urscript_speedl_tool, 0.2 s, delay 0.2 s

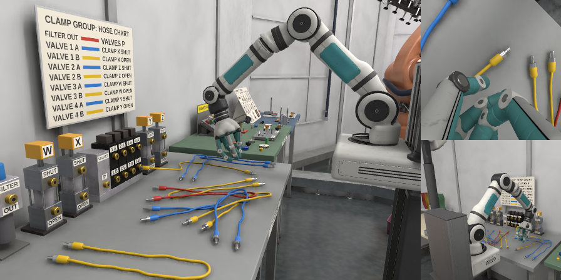R 102 326 1189, 35 91 -22, -63 5 -78, 25, tips 0 -16 147, -20 7 93, 12 17 146, -14 19 147, 12 4 124. Base. Camera 393, 0 22 98, 100 -1 0

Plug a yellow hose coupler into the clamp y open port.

speedl(in_tool([0.040, -0.021, 0.008, -0.13, 0.22, -0.59]), a=5)
rq_move(216)
set_thumb([0.000, 0.000, 0.000])
set_index([0.000, 0.000, 0.000])
set_middle([0.000, 0.000, 0.000])
set_ring([0.000, 0.000, 0.000])
set_little([0.000, 0.000, 0.000])
set_base([0.000, 0.000, 0.00])
